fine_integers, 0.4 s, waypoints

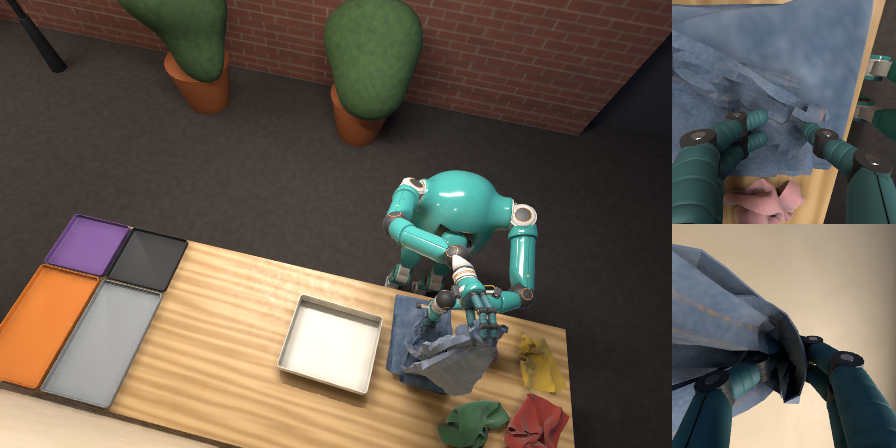R 683 -66 1628, 93 25 28, -29 0 96, 1, tips 0 -9 143, 12 9 148, -12 9 149. L 441 -34 926, 0 -1 -100, -100 -2 0, 32, tips 0 26 145, 12 -23 147, -12 -23 146. Base. Camera 957 -406 2483, -48 -7 -87, -23 97 5
68261,-6616,162783,8292,11750,14813,137,0,-942,14339,1151,873,14810,-1152,938,14866,44067,-3399,92619,22398,-21988,94,3161,0,2556,14537,1152,-2301,14660,-1151,-2327,14628,0,0,0

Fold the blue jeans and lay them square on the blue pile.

68218,-6598,162869,8256,11715,14826,0,0,1350,13151,1152,-1460,13528,-1151,-1474,13558,43996,-3166,95030,24226,-19563,799,3956,0,2900,14533,1152,-2816,14655,-1151,-2757,14624,-14,0,0
